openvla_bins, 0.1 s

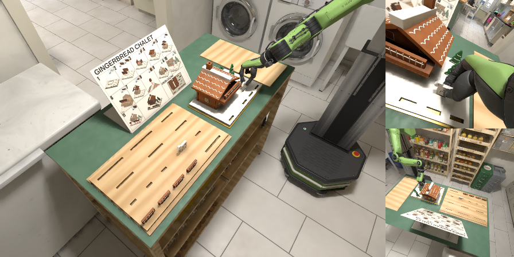R 250 -221 1157, -9 72 69, -76 -49 42, 4, tips 15 36 125, 24 54 126, 6 56 125, -10 43 56. Base. Camera 836, -1 -62 -78

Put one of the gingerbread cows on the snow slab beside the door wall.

128 129 129 128 128 128 0 128 128 128 128 128 128 128 128 128 128 128 128 128 128 128
